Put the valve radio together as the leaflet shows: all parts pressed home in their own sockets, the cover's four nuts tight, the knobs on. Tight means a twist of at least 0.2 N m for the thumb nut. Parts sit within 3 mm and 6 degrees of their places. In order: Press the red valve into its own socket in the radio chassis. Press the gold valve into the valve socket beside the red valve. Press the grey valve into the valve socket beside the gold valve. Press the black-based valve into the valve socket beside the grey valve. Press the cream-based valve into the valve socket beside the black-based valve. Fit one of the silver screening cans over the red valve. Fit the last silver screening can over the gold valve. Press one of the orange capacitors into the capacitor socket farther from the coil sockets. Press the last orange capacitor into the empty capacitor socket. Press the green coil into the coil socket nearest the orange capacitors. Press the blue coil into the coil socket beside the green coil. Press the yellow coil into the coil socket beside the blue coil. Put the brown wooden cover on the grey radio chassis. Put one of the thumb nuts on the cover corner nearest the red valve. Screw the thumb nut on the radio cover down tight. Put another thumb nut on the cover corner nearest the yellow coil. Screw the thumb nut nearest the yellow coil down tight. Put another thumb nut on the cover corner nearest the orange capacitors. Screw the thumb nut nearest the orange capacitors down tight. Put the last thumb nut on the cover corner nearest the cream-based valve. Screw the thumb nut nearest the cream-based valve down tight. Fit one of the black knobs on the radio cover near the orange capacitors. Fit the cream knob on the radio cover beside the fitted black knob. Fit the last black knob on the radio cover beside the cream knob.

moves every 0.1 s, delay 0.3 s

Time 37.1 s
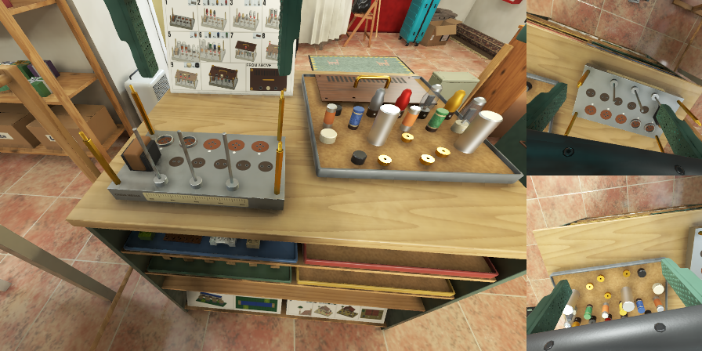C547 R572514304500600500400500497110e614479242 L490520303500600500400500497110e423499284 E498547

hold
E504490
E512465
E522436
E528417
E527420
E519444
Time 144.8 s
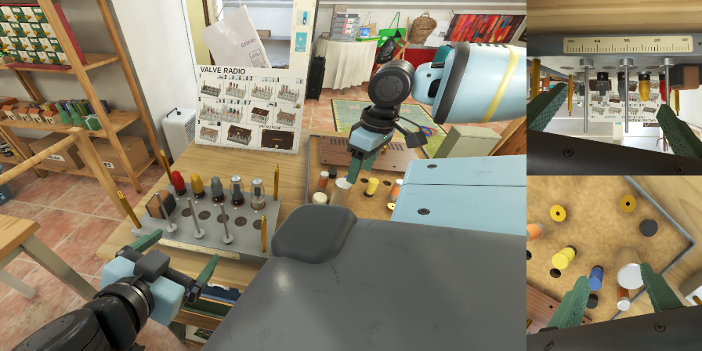C540 R558585353501600500425501434062e619521306 L463591308521545587408480533110e399557205 E445540

R492500501
R495500501
hold
hold
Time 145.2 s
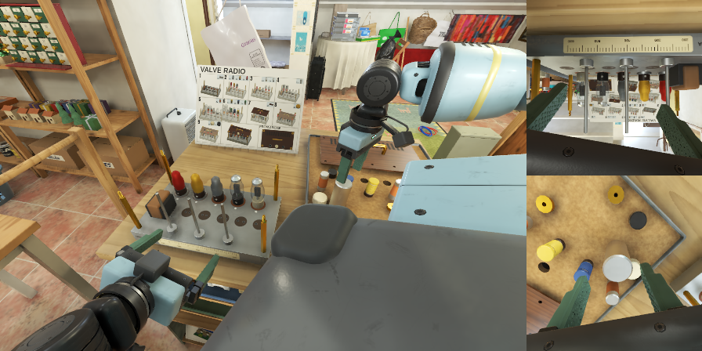C540 R552585353500600500426500433062e617522311 L464591308521545587408480533110e399557205 E445540

hold
R499506500
R499513499
R499518499
R500520499e500504504
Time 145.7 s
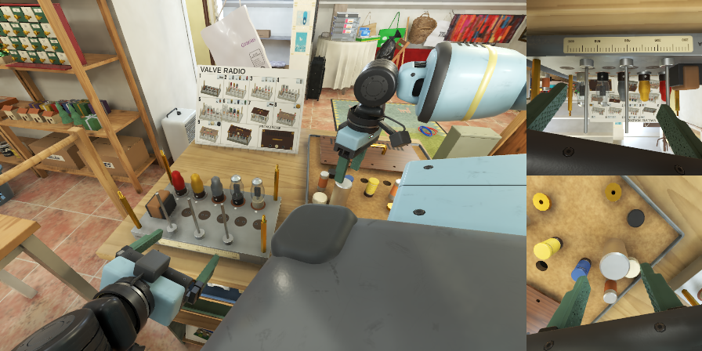C540 R551585353500600500426500433062e616522312 L464591308521545587408480533110e399557205 E445540

R500520500
R500519500
R500516500
R500511501
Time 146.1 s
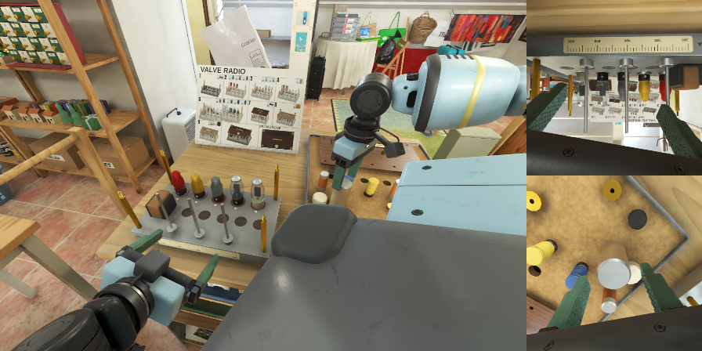C540 R551592353500600500426500433062e616523313 L464591308521545587408480533110e399557205 E445540

hold
hold
R500500500
R500500500500501500494
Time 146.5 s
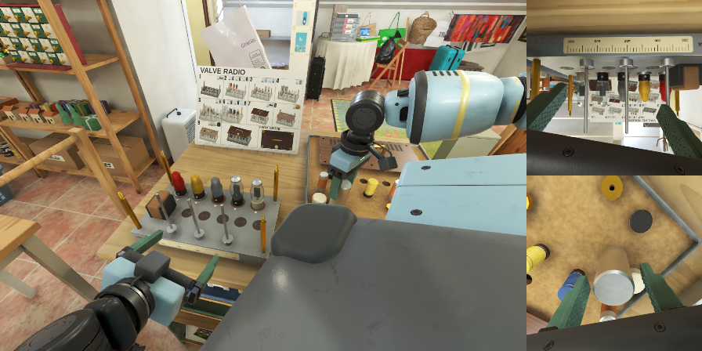C540 R551599353500600500426500433062e615524315 L463592308521545587408480533110e399557205 E445540

hold
R500500500500500500494
hold
R500500499500500500494
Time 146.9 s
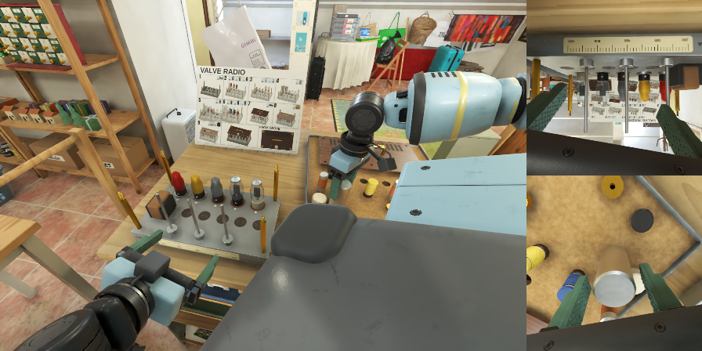C540 R551600354500600500425500433056e615524315 L463591308521545587408480533110e399557205 E445540

hold
R500500500500500500494
hold
hold
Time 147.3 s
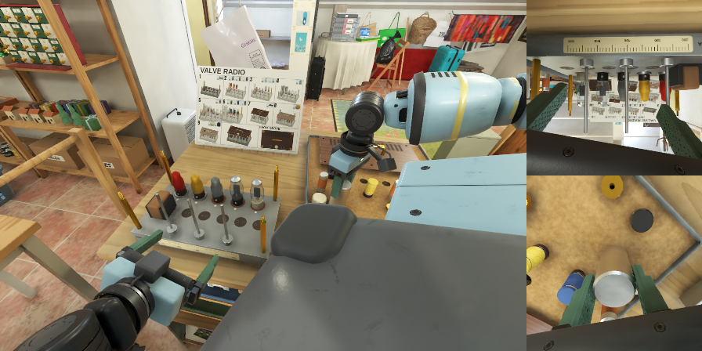C540 R551600354500600500425500433044e615524315 L463591308521545587408480533110e399557205 E445540

hold
R500500500500500500494
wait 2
R499495500
R499490500
R499484500
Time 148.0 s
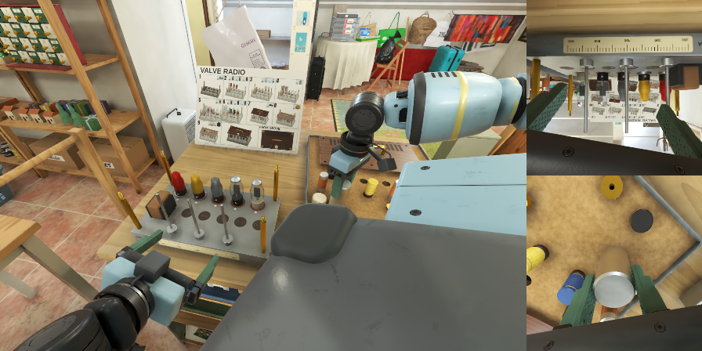C540 R551600354500600500425500433042e615524315 L463591308521545587408480533110e399557205 E445540

R500481500
R500477501e502501496
R501474501
R502470500
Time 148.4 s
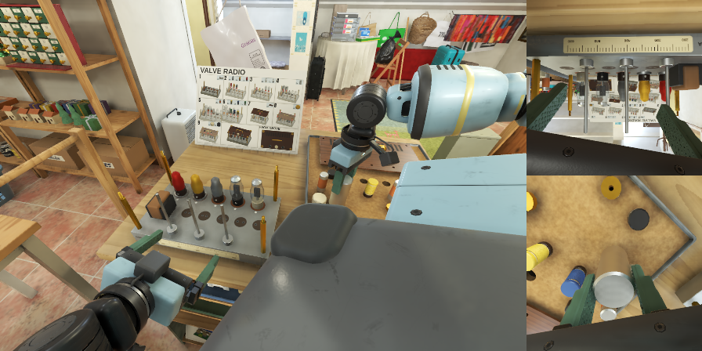C540 R551595353500600500425500433042e615524314 L463591308521545587408480533110e399557205 E445540

R502467499
R501464499
R499460500e499500503
R492456500
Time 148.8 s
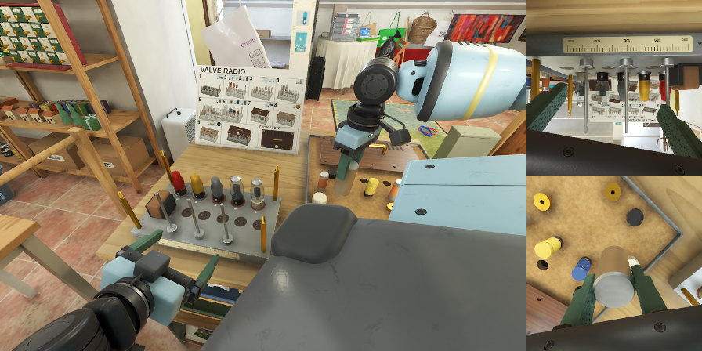C540 R551582353500600500425500433042e616523312 L463591308521545587408480533110e399557205 E445540

R484456501
R470465502500500499500e478491527
R459475503
R456488503
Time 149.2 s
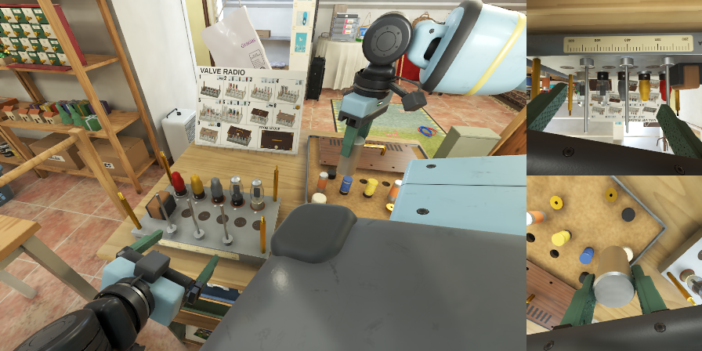C540 R549567355500600501426500433042e615525315 L463594308520545587408480532110e400560204 E445540

R458496504
R463500503500501500500e466524538
R472500502
R480500502500501501500e483505514
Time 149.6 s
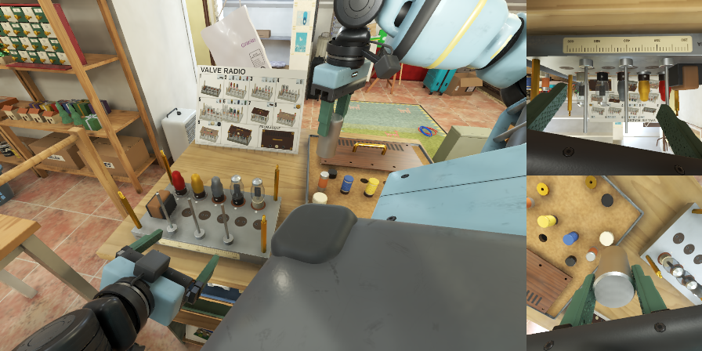C540 R533555355501600501425501433042e604522328 L463591308521545587408480533110e399557205 E445540

R483500502
R483499502e492476500
R482500502
R478500502
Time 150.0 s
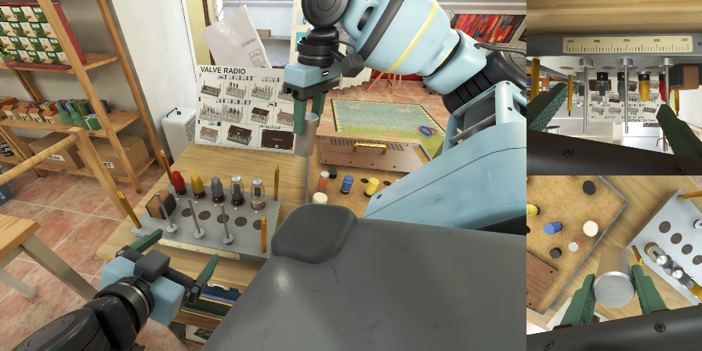C540 R522555355500600500424501435042e593529340 L464591308521545587408480533110e399557204 E445540

R468500502
R458500502
R452501503500501500500
R450501505
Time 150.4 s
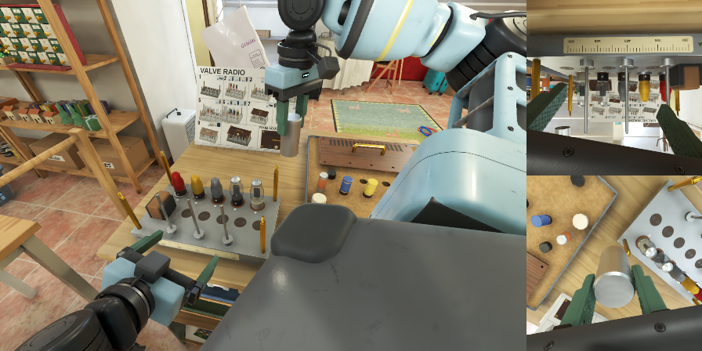C540 R512558357501600500425501434042e587520341 L463594308520545587408480532110e400560204 E445540

R449500504
R449499502
R449499503
R448500504500501501500e450499502
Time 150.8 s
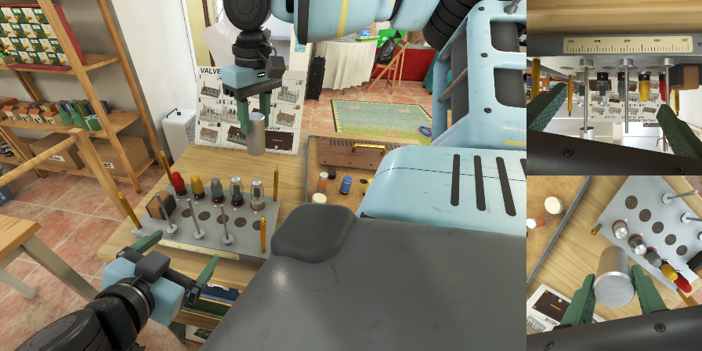C540 R492559359502600500424501434042e569502341 L463594308520545587408480532110e400560204 E445540

R447499505e451511507
R449499506e453518508
R452498506e456520507
R457501505e458521504
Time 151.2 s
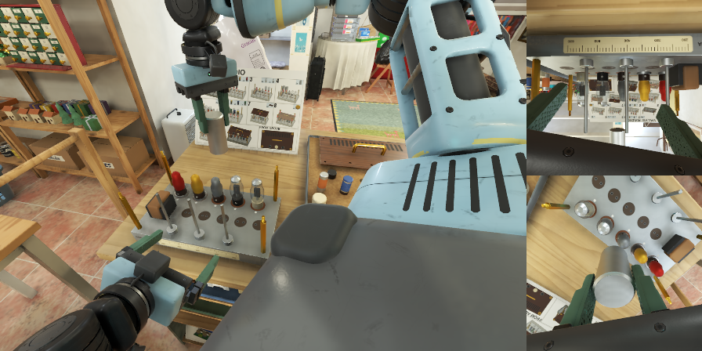C540 R470556359501600500424501435042e547494340 L463592308521545587408480533110e399557205 E445540

R460504504e460518499
R465510502e464518497
R475516502
R487522501e489517504
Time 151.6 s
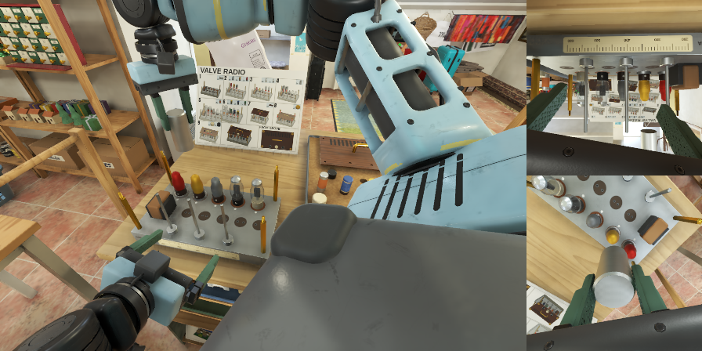C540 R450556361501600500423500436042e527503342 L463591308521545587408480533110e399557205 E445540

R495524502
R499524502e502514508
R500520501
R500517500
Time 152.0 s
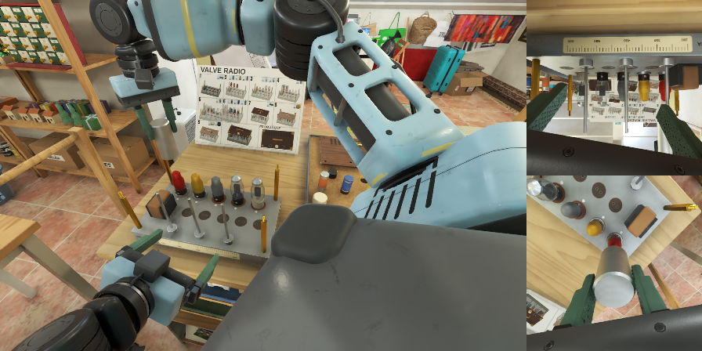C540 R441563362501600500423501436042e516509342 L464591308521545587408480533110e399557205 E445540

R501515500
R500507500
R500503500
hold
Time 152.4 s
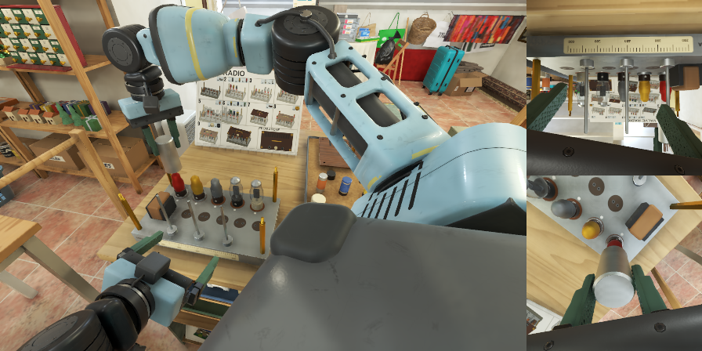C540 R440576363501600500424501435042e515518346 L463595308520545587408480532110e400561204 E445540

hold
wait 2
R500502499e501505501
R500505499
R500507499
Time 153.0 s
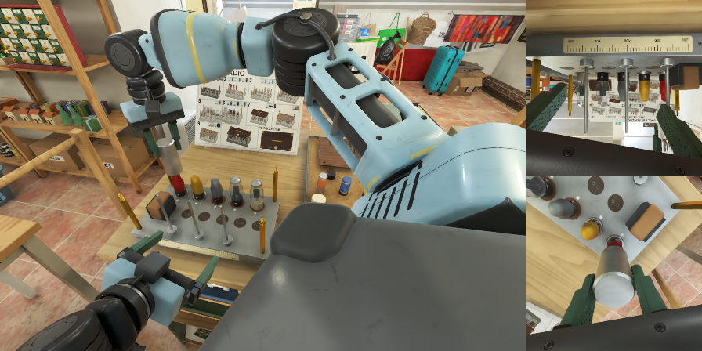C540 R440577363500600500424500435042e515519346 L463595308520545587408480532110e400560204 E445540

R499504499
R500509498
R500511499
R500512500
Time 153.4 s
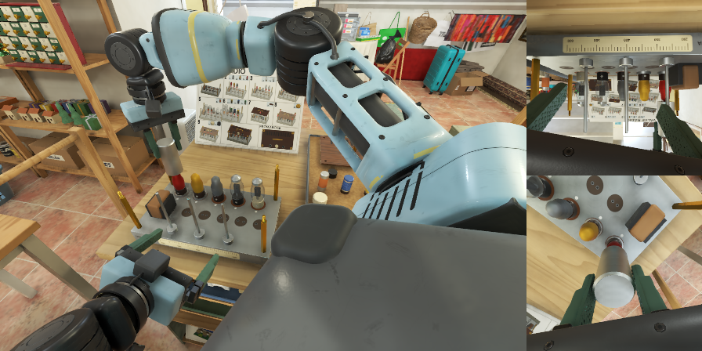C540 R441575362500600500423500436042e516516345 L463590308521545587408480533110e399557205 E445540

R500512500
R500512499
R500513499
R500512500
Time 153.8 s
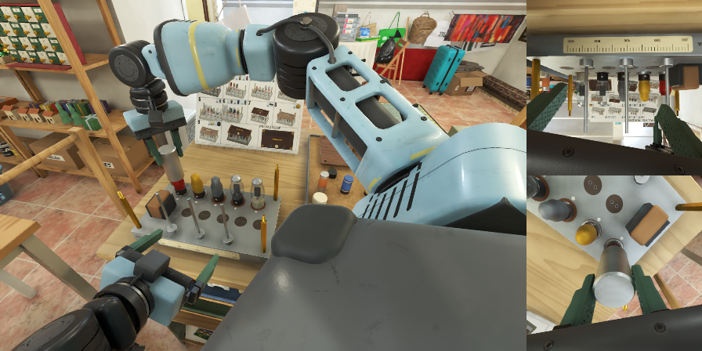C540 R441579361500600500423500436042e516518346 L463591308521545587408480533110e399557205 E445540

R501512501
R501512500
R500512500
R500509500
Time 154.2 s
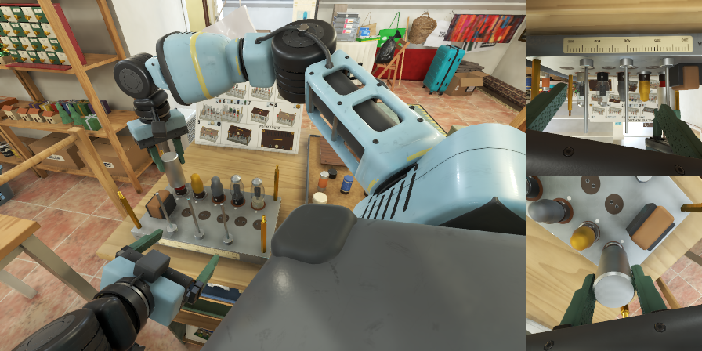C540 R441585361501600500423501436042e516520346 L464591308521545587408480533110e399557205 E445540

R500507500
R500506500
R499505500
R499503500
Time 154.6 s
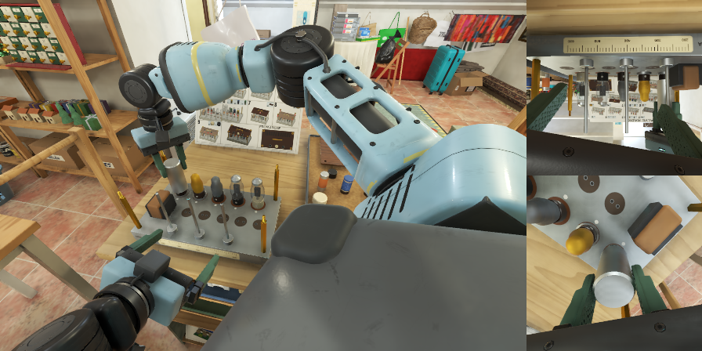C540 R441589361500600500423501436042e516522347 L463591308521545587408480533110e399557205 E445540

hold
hold
R501501501
R501502502
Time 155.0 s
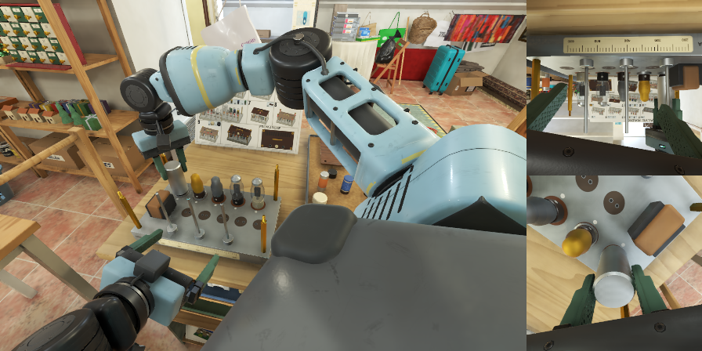C540 R441591361500600500423500436042e515523347 L463591308521545587408480533110e399557205 E445540

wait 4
R499500500
R499501500
R499502500
R500502500
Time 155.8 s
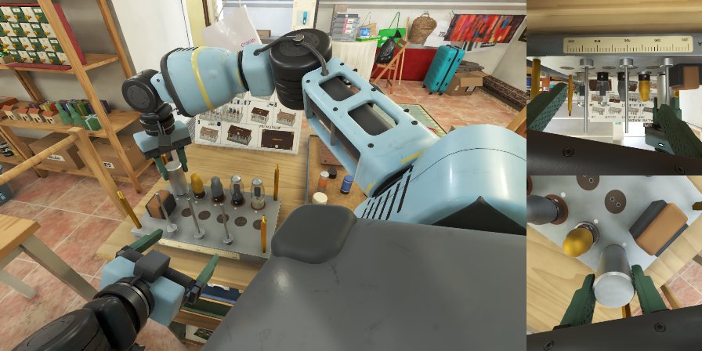C540 R441592362500600500423500436042e516523347 L464591308521545587408480533110e399557205 E445540

R500503500
hold
R500501500
hold
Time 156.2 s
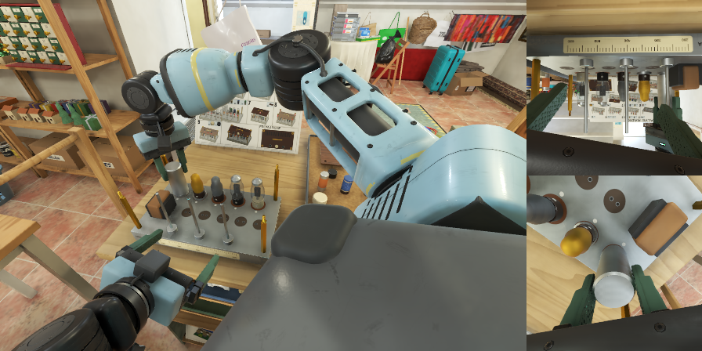C540 R441592362500600500423500436042e515524347 L464591308521545587408480533110e399557205 E445540

hold
R500501500
R500504500
R500507500
R500508500
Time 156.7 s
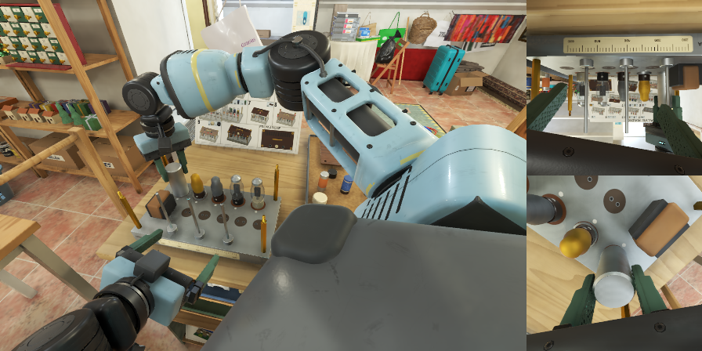C540 R441593362500600500423500436042e515524347 L464591308521545587408480533110e399557205 E445540

R500508500
R500509500
hold
R500510500
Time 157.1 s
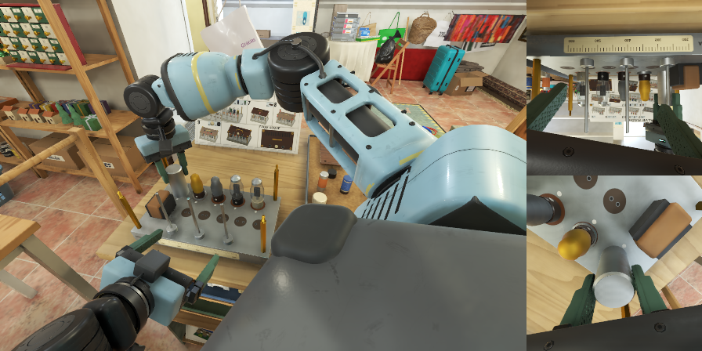C540 R441594362500600500423500436042e515525347 L464591308521545587408480533110e399557205 E445540

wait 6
R499504501500500500500
R499506501500500500515
R499507500500500500513
R500506500
hold
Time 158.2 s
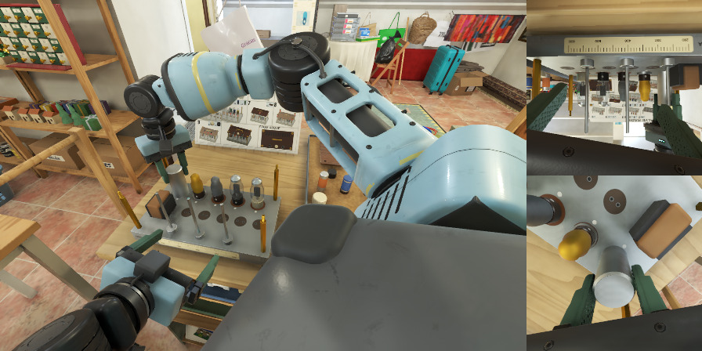C540 R441594362500600500423500436042e515524348 L463591308521545587408480533110e399557205 E445540

hold
hold
hold
R499490501
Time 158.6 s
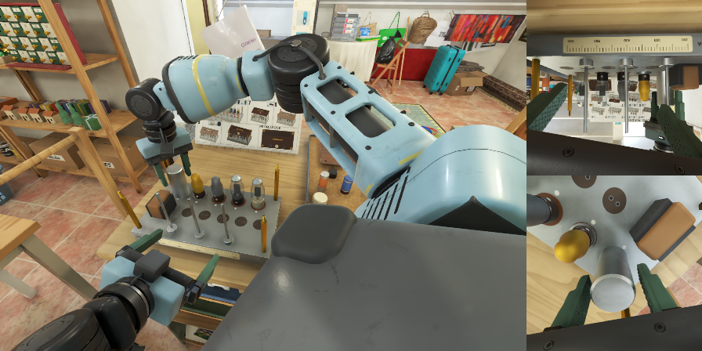C540 R441596362500600500423500436055e515525347 L464591308521545587408480533110e399557205 E445540

R499478501
R500469501
R501466501
R500461500
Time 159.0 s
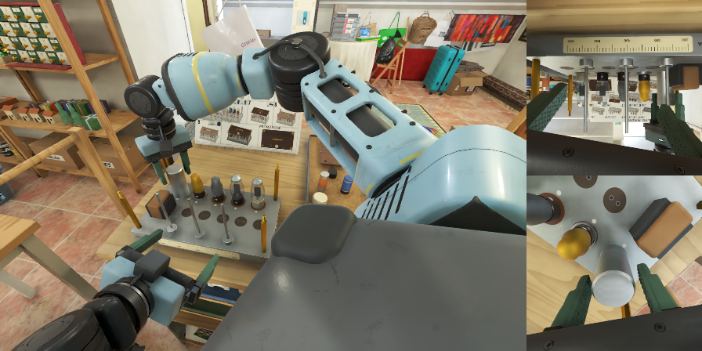C540 R441593362500600500423500436055e515524347 L464591308521545587408480533110e399557204 E445540

R501457499
R509456498
R520458498
R535471498
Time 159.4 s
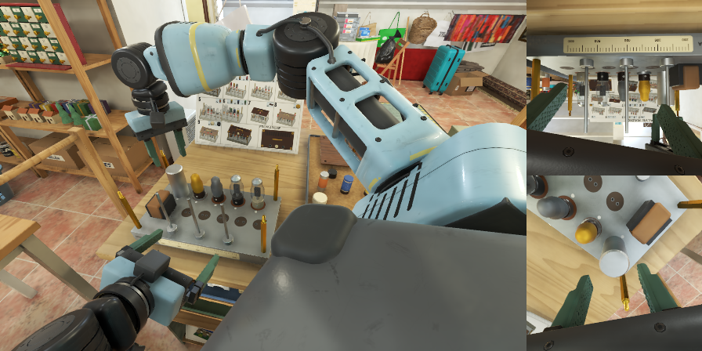C540 R441577362500600500423500436055e516518346 L463591308521545587408480533110e399557205 E445540

R547486498
R553496498e553503512
R550500498
R531502498e531513507
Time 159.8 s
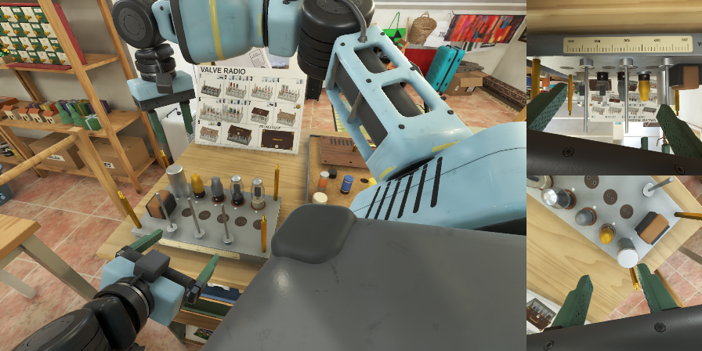C540 R452562361500600501423500436055e525510346 L464591308521545587408480533110e399557205 E445540

R511502499e509516506
Re498516506
Re497514505
Re497515505
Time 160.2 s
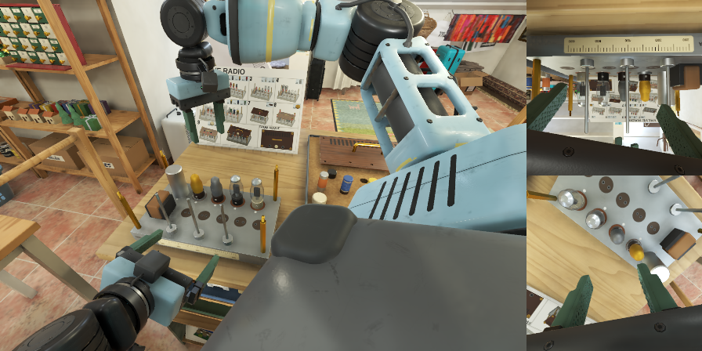C540 R468562360499600501423500436055e544513350 L463591308521545587408480533110e399557205 E445540

Re497515504
R500500500500500500507e498514504
R514501499
R534499497e532511502
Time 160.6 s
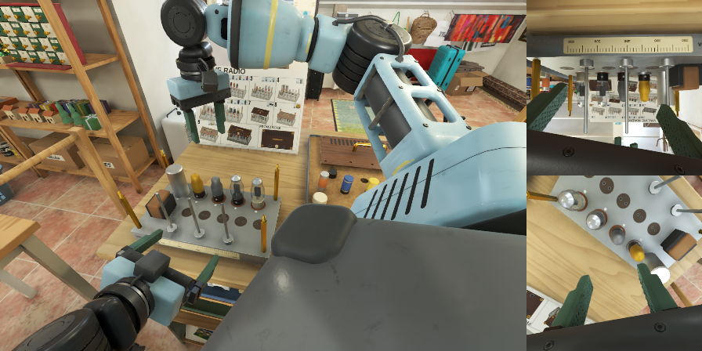C540 R469562360500600500423500436055e544520352 L464591308521545587408480533110e399557205 E445540

R549502496
R554500496
R553498497500499500500
R551498498
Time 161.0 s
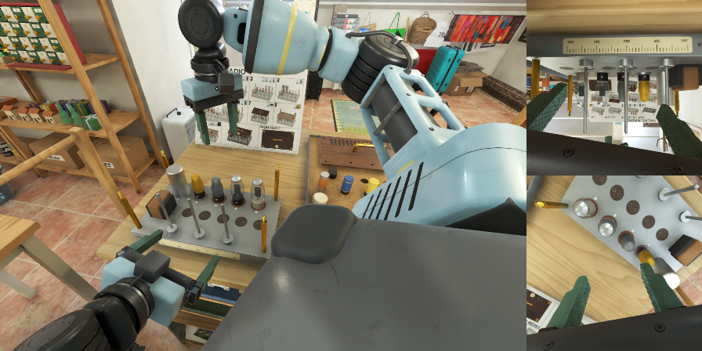C540 R478563360500600501423500436062e550525353 L464591308521545587408480533110e400557205 E445540

R550497499
R550498498
R538499498
R521500499
